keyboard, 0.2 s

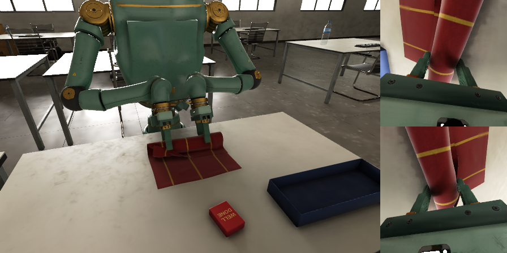R -82 427 628, 15 88 -45, 28 -47 -84, 55. L 52 426 671, 15 88 -45, -28 48 84, 55. Base. Camera 461, 0 48 87, 100 0 0

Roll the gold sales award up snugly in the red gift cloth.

R> s1 i5 j2 x3 L> s1 i5 j1 x3
